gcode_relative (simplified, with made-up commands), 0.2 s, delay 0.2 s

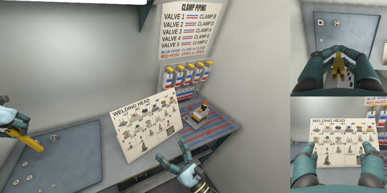R 357 -64 1011, 77 64 7, 64 -77 0, 112, tips 19 -66 131, 19 66 131, -19 66 131, -19 -66 131. L 293 562 1102, 12 8 -99, 53 -85 0, 0, tips 19 6 130, 19 -5 130, -19 -13 131, -19 13 131. Base. Camera 136 16 1474, 77 12 -62, 16 -99 0

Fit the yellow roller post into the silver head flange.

T2 G91 G1 X-3.6 Y-24.6 Z6.0 A0.4 B0.3 C0.4 S0.0
